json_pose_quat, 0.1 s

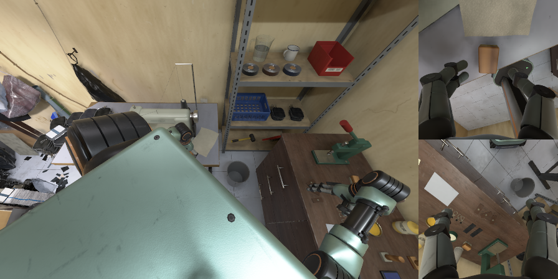R 544 -236 1033, 0 0 -100, 0 100 0, 126, tips 0 -75 146, 12 74 147, -12 74 147. L 287 427 899, 0 0 -100, 27 -96 0, 72, tips 0 45 145, 12 -44 147, -12 -44 147. Camera 101 51 1693, 37 38 -84, 72 -70 0
{"right": {"position": [0.544, -0.236, 1.033], "rotation": [0.001, 0.000, -1.000, 0.001], "gripper": 0.126, "thumb": [0.000, -0.075, 0.146], "index": [0.012, 0.074, 0.147], "middle": [-0.012, 0.074, 0.147]}, "left": {"position": [0.287, 0.427, 0.899], "rotation": [0.002, 0.990, 0.138, 0.000], "gripper": 0.072, "thumb": [0.000, 0.045, 0.145], "index": [0.012, -0.044, 0.147], "middle": [-0.012, -0.044, 0.147]}}

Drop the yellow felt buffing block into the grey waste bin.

{"left": {"position": [0.287, 0.427, 0.873], "thumb": [0.000, 0.046, 0.145]}}
